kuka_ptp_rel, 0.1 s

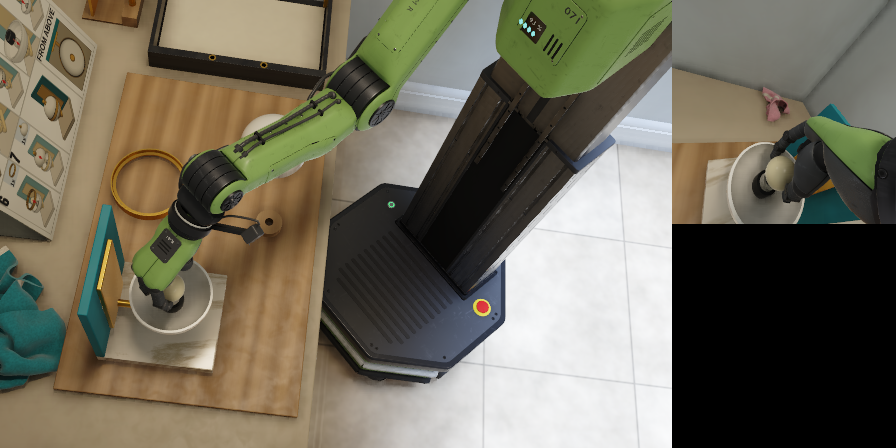R joints 33 -4 71 -67 -5, 664 -112 181, 0 0 -100, 99 11 0, 14, tips -3 25 125, 34 64 125, 7 45 69, -10 42 62. Torso joints 883. Base. Camera 864 253 1357, -37 -23 -90, -76 63 15

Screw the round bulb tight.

GRIP(1.5)
SET_thumb({thumb_x 2.0, thumb_y -1.8, thumb_z 0.0})
SET_index({index_x -1.9, index_y 1.4, index_z 0.3})
